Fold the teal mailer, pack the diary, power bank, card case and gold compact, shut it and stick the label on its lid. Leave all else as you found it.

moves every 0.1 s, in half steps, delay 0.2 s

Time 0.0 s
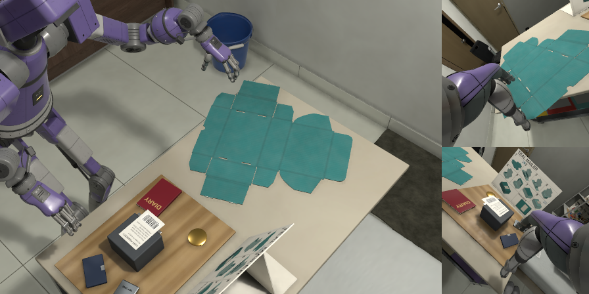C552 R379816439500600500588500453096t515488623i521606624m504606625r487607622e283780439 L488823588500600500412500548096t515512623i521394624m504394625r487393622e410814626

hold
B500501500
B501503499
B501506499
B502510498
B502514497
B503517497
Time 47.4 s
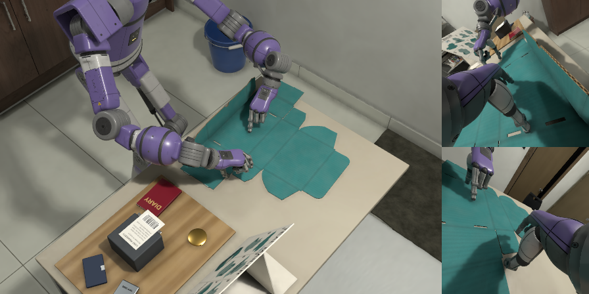C552 R505852504525597506593474527038t516510618i515582617m506544575r490540566e405815523 L521857561498600495551505586073t515515622i515399625m506457574r490460566e502818646

R505520494492474523500t499500497i500500498m500500499r500500501 Lt503484505
R505520492492474521500t498501496i500499495m499500500r500500501 L492532503502502502500t503484504i501500500
R503512494495484514500t499500495m500500501
Rt501501497 Lt502483504
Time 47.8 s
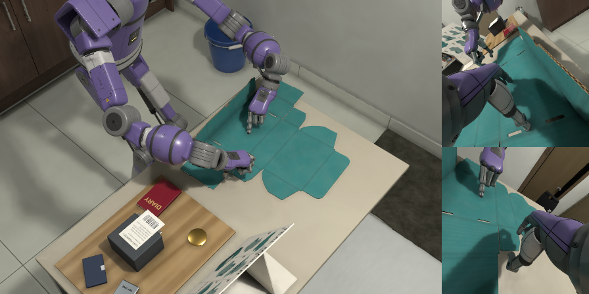C552 R505855503510599504590489543031t515515612i516579612m506544574r490540566e414810522 L521858562501600499554500584072t516513623i514396624m506457574r490460566e502817644

Rr500500499
Rt501500499 Lt502482504i503500500
Lt501481505
Lt501482504
R506516502
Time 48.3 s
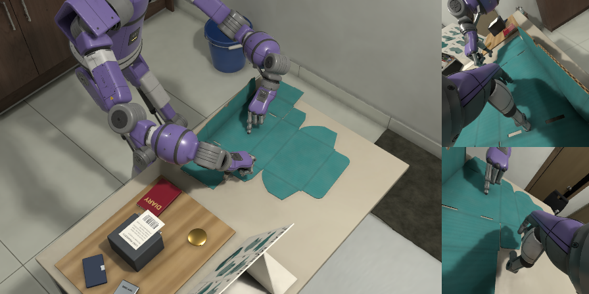C552 R505856502506600503588493547030t516516607i516578608m506544575r490540566e418807521 L521858562501600499554500584072t516513623i514397624m506457574r490460566e502817644

R517536507498496502500 Li504500500
R521540512 Lt501482504
R521522514498498502500 Lt500482504
R515508513 Lt499483504
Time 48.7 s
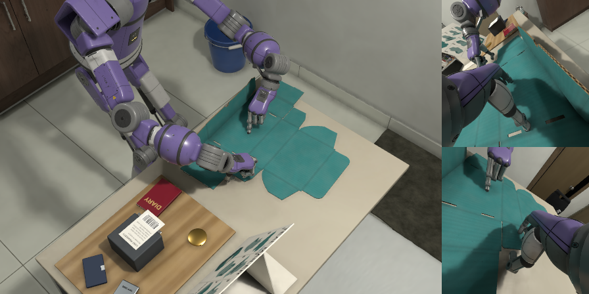C552 R507860504505600502587494549030t516516607i516578608m506544575r490540566e420807523 L521858562501600499553500585072t516513623i514397624m506457574r490460566e502817645

R511508513
R511504513505500494500 Lt499484504
R509498509514500479500t502502499
R507490507519500468500t503504499
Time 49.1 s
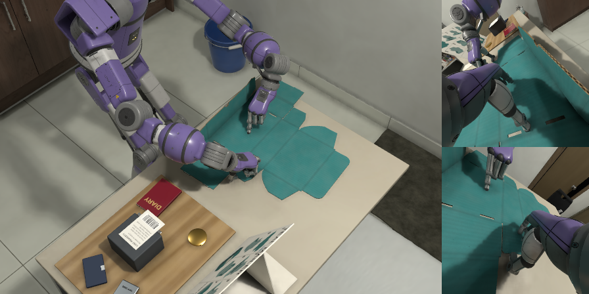C552 R508861506505600501587495549032t514514608i516578607m506544575r490540566e423807524 L521858562501600498553501585072t516514622i515397625m506457574r490460566e502817644

R507484507519500466500 Lt499483504i504499500
R507476507519500468500t503505498
R507472507519500468500t504506497 L494532502t498482504i504498499
R509472511514500477500t504507497
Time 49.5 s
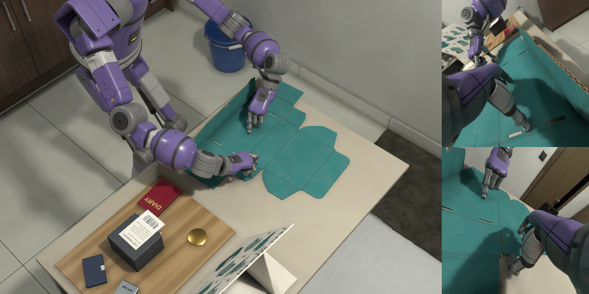C552 R509857506528595515583469547033t514513609i516578608m506544575r490540566e417812525 L521858562501600498553501585072t516514622i515398625m506457574r490460566e502817645

R514474519505500492500t505507497 Li504497499
R520474526498500506500t505506497
R527476534493500515500 Lt498483504i505496498
R531480540491500519500 Li505495498
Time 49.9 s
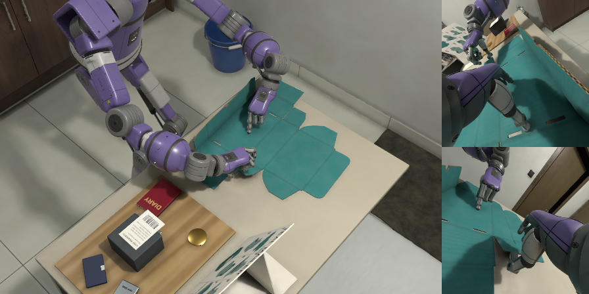C552 R509850507536592518580460545029t514517606i516578608m506544575r490540566e415813525 L521858562501600498553501585072t516514622i515397625m506457574r490460566e502817645

R536486543490500523500t504499500 Lt498484504i505495498
R536492545488500525500t503497501 Lt497484504
R534500545488500525500t503495502 Li505495498
R534506545488500525500t502494502
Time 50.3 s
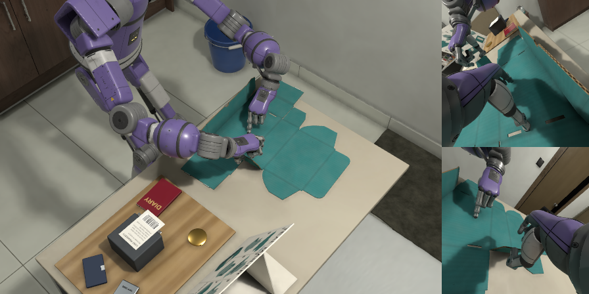C552 R515844514522597511584476548024t517522604i516578608m506544575r490540566e419810524 L521858562501600499553500585072t515513623i515396624m506457574r490460566e502817645

R536514543488502525500t502494502
R537518539488502523500t501495501 Lt497484504i505495498
R533520535488500521500t500497500
R529528532488500519500t499498500 Li504494498
